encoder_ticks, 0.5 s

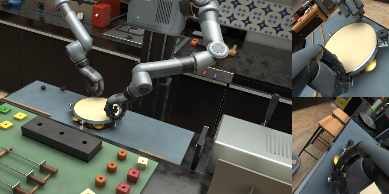R joints 42 80 -84 125 90 -27 -48, 365 -183 81, 0 0 -100, 5 100 0, 31, tips 16 23 124, 26 70 124, 6 70 125, -13 40 66. L joints 48 37 -70 90 83 -47 -41, 514 -1 81, 0 1 -100, 1 100 1, 18, tips 17 -28 123, 25 -62 124, 6 -64 124, -13 -42 57. Torso joints 939. Base. Camera 1590 374 815, -85 -20 -48, -30 94 14
2523,2959,1096,3471,3071,1740,1498,31,16,23,124,26,70,124,6,70,125,-13,40,66,2598,2473,1254,3074,2988,1510,1584,18,17,-28,123,25,-62,124,6,-64,124,-13,-42,57,939,0,0,2048

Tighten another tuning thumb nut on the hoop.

2629,2783,1120,3302,3275,1296,909,31,16,23,124,25,70,124,6,70,125,-13,40,66,2731,2252,1262,2707,3204,1105,875,3,18,-38,121,25,-59,123,6,-61,123,-13,-42,57,939,0,0,2048
